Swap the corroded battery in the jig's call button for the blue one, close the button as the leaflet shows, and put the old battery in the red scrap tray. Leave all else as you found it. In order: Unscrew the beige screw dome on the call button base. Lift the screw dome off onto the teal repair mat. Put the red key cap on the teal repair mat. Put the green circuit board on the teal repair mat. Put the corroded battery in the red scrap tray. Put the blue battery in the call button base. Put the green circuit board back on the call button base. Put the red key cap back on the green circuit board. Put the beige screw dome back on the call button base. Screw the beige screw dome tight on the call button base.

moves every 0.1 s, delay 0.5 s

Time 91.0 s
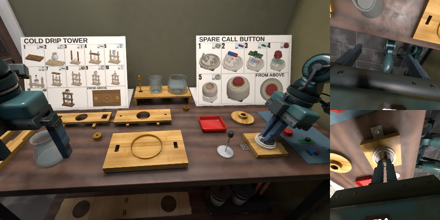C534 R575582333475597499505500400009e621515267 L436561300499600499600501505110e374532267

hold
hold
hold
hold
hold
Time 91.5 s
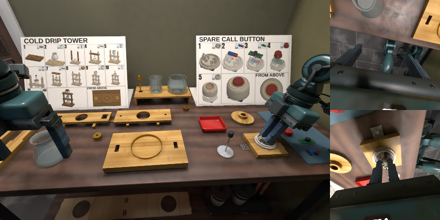C534 R575582333475597499505500400015e621515268 L436561300499600499600501505110e374532267

hold
hold
hold
hold
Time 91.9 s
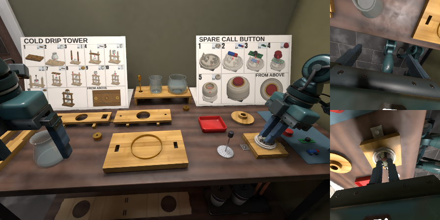C534 R575582333475597499505500400015e621515268 L436561300499600499600501505110e374532267

hold
hold
hold
hold
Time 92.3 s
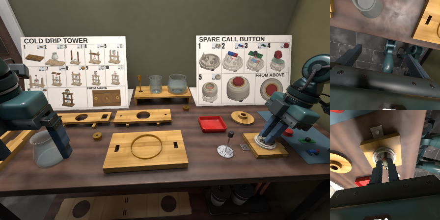C534 R575582333475597499505500400015e621515268 L436561300499600499600501505110e374532267

hold
hold
hold
hold
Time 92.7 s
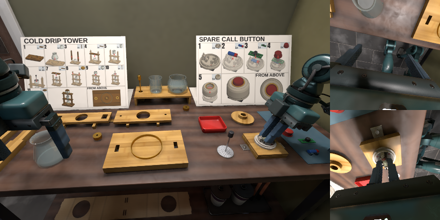C534 R575582333475597499505500400015e621515268 L436561300499600499600501505110e374532267

hold
hold
hold
hold
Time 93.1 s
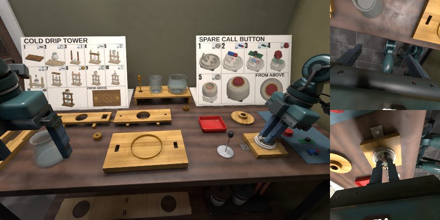C534 R575582333475597499505500400015e621515268 L436561300499600499600501505110e374532267

hold
hold
hold
R500500499500500501500
